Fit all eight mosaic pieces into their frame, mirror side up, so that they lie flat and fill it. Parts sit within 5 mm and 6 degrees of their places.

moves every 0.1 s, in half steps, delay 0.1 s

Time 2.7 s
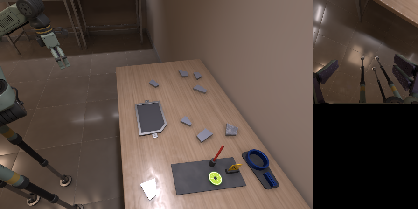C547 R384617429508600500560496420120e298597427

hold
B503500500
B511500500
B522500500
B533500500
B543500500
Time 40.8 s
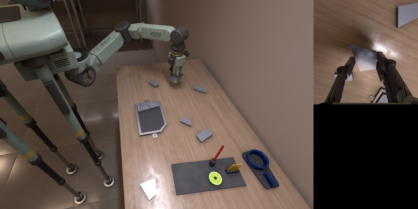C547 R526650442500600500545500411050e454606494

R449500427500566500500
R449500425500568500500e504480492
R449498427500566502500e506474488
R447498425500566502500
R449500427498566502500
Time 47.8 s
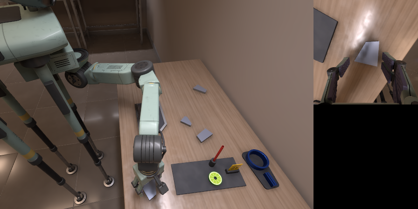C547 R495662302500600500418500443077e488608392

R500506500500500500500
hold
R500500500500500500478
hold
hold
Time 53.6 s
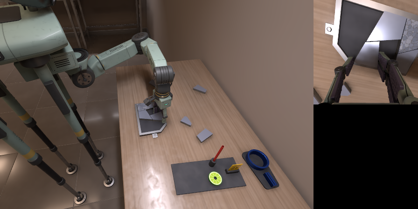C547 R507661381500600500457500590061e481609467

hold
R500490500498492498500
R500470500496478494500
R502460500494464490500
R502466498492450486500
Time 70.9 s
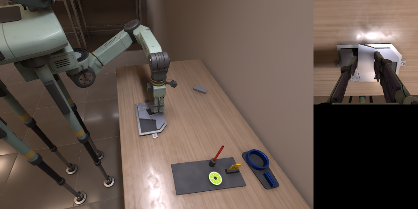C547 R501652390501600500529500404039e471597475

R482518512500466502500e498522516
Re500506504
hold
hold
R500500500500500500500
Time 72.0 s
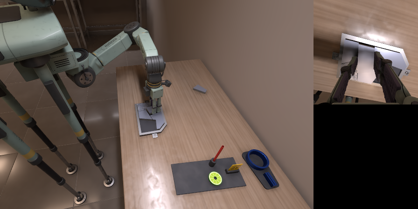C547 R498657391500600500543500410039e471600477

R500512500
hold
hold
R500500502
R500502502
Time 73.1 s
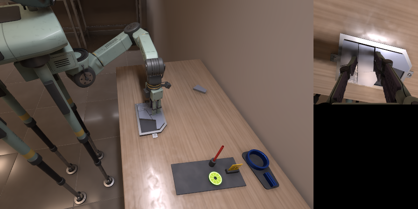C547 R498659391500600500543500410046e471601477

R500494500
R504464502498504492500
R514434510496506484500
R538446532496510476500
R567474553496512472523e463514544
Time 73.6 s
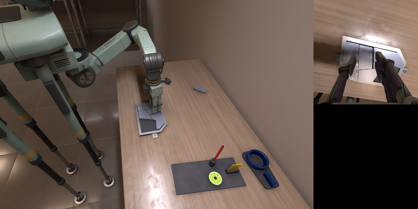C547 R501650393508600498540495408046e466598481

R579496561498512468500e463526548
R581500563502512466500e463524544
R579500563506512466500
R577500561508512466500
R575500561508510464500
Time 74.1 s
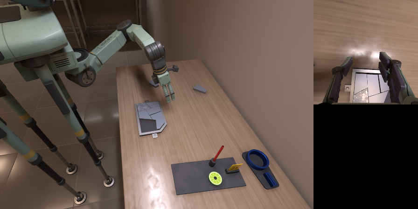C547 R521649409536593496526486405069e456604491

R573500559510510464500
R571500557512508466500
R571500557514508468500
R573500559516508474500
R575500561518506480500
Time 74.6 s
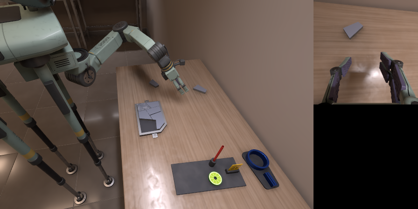C547 R540648425561579501514490402069e449608497

R569500555516506488500
R557500545512506494500
R534502528508504498500
hold
hold
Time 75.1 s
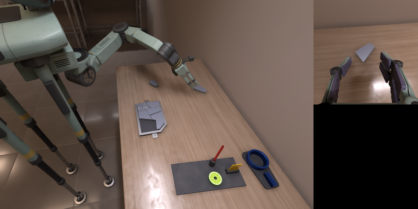C547 R554648436567574506509500400069e450609497

hold
hold
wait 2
R500500498
hold
hold
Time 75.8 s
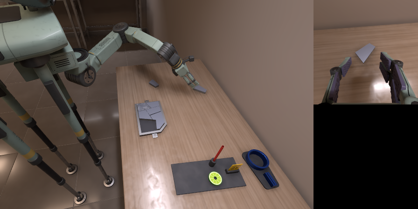C547 R553648436567574507509500400069e450609497

hold
R510506502504506512492
R520510504510514526500
R524512504512520530500
R524512502510520530500
R524510502508520530500
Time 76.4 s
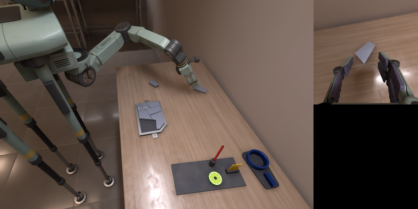C547 R558651437552586505496508400061e458606492

R524510504508522530500
R522512504508522530500
R524512504506522530500
R524512502504522528500
R522512502504522528500
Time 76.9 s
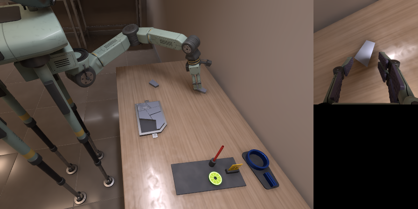C547 R565654437527596502473509404061e470607480

R520514504504524528500
R518516502502524528500
R514522502500522526500
R508528502500518522500
R502526500500510512500
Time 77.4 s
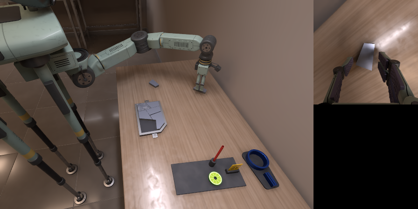C547 R569658438504600500454502411061e482610465

R500520500
R500510502
R500506500
R502502500500500500500
hold
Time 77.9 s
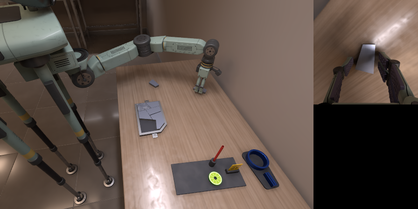C547 R569662438500600500451500413061e483612465

R500500500
R500500500500500500478
R500500500
hold
hold
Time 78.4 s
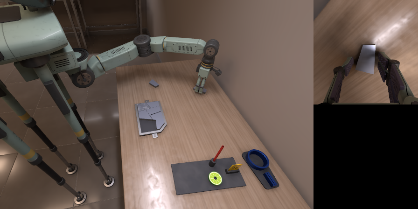C547 R569662438500600500451500413054e483612465

hold
hold
hold
R500498500
R500492500
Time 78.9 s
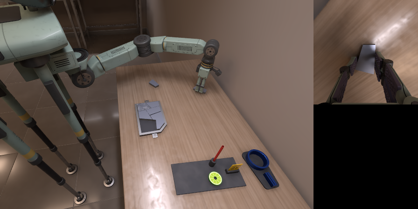C547 R569662438500600500451500413042e483612465

R500474500
R500458500
R500444500
R500444500
R498464500
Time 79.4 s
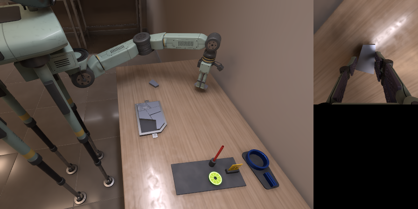C547 R569650438500600500451500413042e483607462

hold
hold
hold
R470500474500510500500
R439500447500518500500
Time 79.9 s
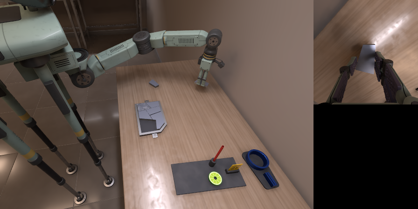C547 R564650434500600500447500415042e482606463

R423498435500522500500
R421498435500524502500
R419500431500524502500
R419500431500524502500
R419498433498524502500
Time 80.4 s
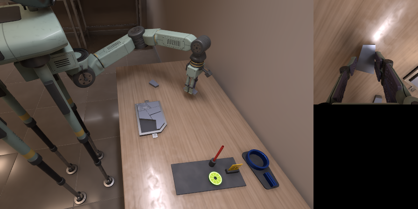C547 R546650418501600501432501427042e475604473

R417500431498524502500
R419500433498524502500
R417500429500524502500e502502498
R417498429500524502500
R421500431500524502500
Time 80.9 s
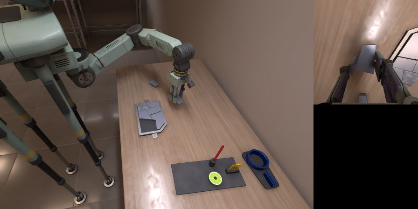C547 R522650398501600501416501446042e474603474

R421500431498524502500
R419500433498524502500
R417500431500524502500
R419500431500524502500
R419502431500524502500
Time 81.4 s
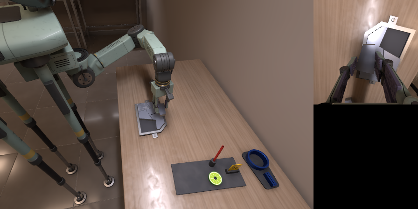C547 R501650380500600501406500466042e478600467

R423506435498522500500
R435518445498520500500
R451530459500518502500
R474524476
hold
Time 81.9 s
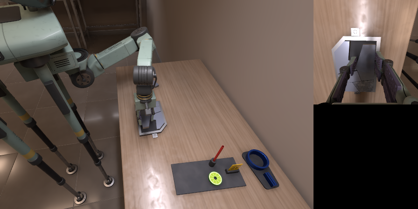C547 R488655369500600501402500480042e482600458

R500500500498500500500
hold
hold
R500506500
R500514500
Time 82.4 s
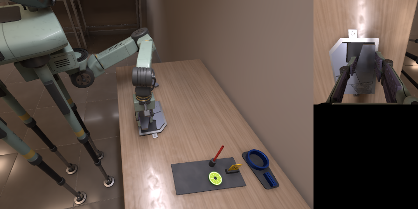C547 R488655369500600500402500480042e482601459

R500518500
R500518500
R500518500
R500516500
R500510502
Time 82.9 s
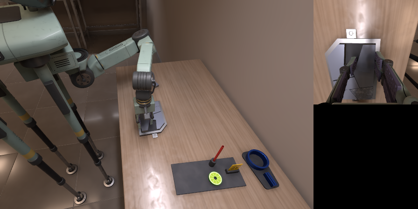C547 R488660369500600500402500480042e483603459

R498504502
hold
R498504500
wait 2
R500504500500500500510
R500504500500500500507
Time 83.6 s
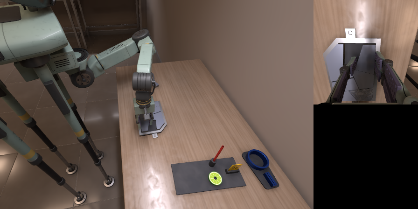C547 R488661369500600500402500480045e483603459

hold
hold
R500478502498500498500
R502438506496502494500e488480512
R512428530494502488500e474482536
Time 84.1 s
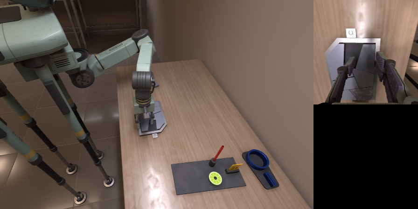C547 R488653370503600498402503480049e482601460

R529452568494502484500
R537480596494502480540
R537490606496500478500
R529492608500500478500
R521494610502500478500
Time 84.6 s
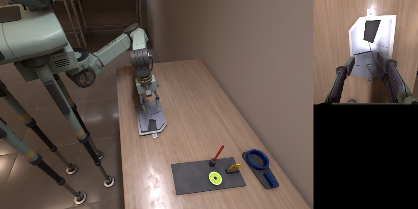C547 R496648396522597494404520481064e466604484

R515494610506500478500
R509492612508500478500
R499492610510500482500e407532565
R491494610512500488500
R485494610516500494500
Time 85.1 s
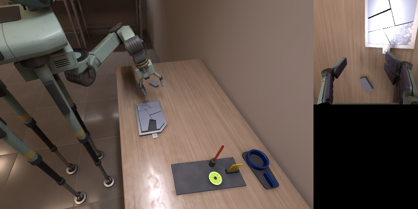C547 R497646422537593499408536483089e440612503

R479492610516498498500
R473494600514498502500e396490527
R471496588512498506500e402480519
R477496560
R490498528504500502500
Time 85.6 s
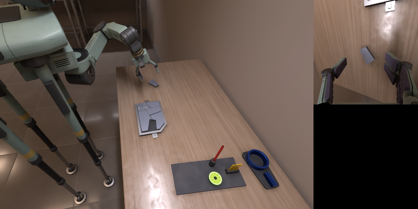C547 R490644447536593509408537486089e416612510

hold
hold
hold
R506508502504510508492
R512516504506524516500
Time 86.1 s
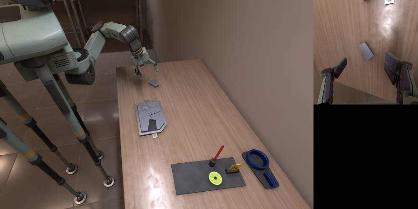C547 R490645447534593510407535490089e416612510

R516520504506530518500
R516520504504530516500e514492496
R514518504502530516500e508476492
R514518504502530516500e514486494
R516518504502530516500
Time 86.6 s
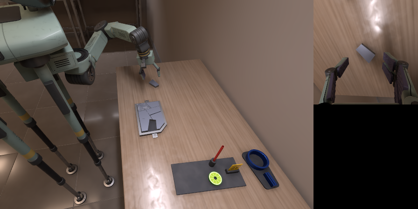C547 R495650448521598506404520518081e421610509

R516520504502530516500
R514520504500530516500
R512520504500530516500
R512520504500530514500e520496494
R510522502498532514500e514482492
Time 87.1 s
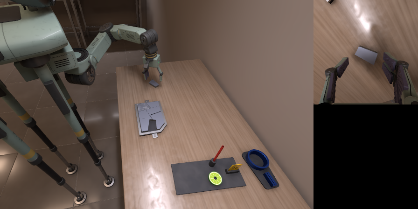C547 R498656449507600502411506544081e428613507

R506524502498528512500e512490494
R502526502498522510500
R500522500498512506500
R500518500
R500510500
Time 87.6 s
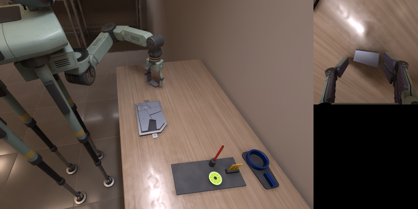C547 R499662450500600500419500558081e430613507

R500506500
hold
hold
R500500500500500500478
hold
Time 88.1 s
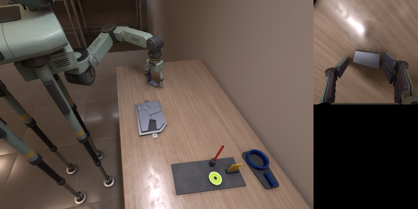C547 R499662450500600500419500558078e430614507

hold
hold
hold
hold
hold
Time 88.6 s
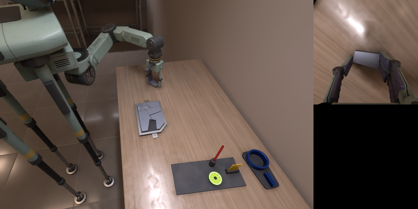C547 R499662450500600500419500558062e430614507

R500496500
R500490500
R500476500
R500458500
R500446500
R500444500e496456490
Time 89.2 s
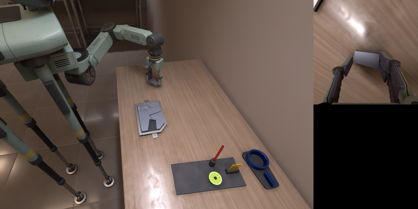C547 R499656450500600500419500558062e430610506

R500464500e494462492
R500486500
hold
hold
R504500468500474500500
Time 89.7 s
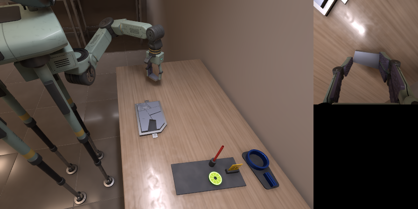C547 R499650450500600500419500558062e430605505

R507500436500448500500
R509500418502436500500
R507500420500434500500
R505500422498434498500e552488471
R503500420498434498500e556498471
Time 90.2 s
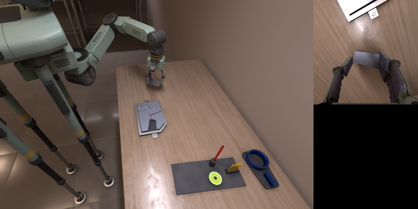C547 R501650433500600501401500513062e441596498

R501500420498434500500e560504469
R499500420500434500500e558496463
R499500420500434500500e560504461
R497500420498432500500e555498457
R497500422498434500500e555504457
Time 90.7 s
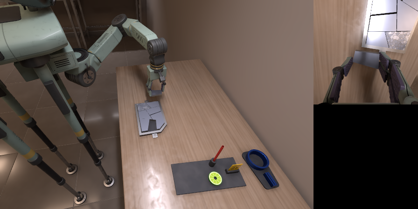C547 R501650411500600501411500454062e457596487

R495500420500434498500e555500451
R493500420500434498500e555506449
R491498422498434500500e547500447
R489498422498434500500e547506445
R487500422498434500500e543500441
